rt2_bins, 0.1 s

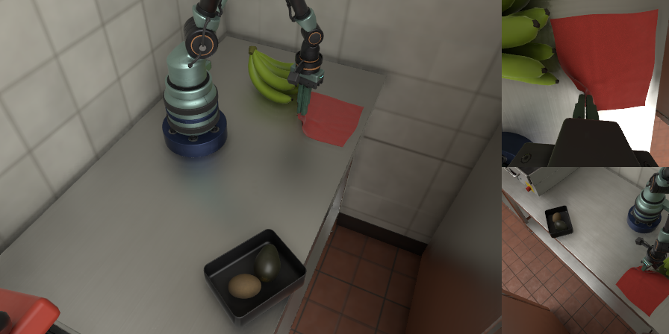R 244 181 45, -1 -1 -100, 98 -20 -1, 2. Camera 501 -679 759, -30 61 -73, 90 44 0

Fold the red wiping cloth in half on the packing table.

0 140 137 130 128 128 121 255
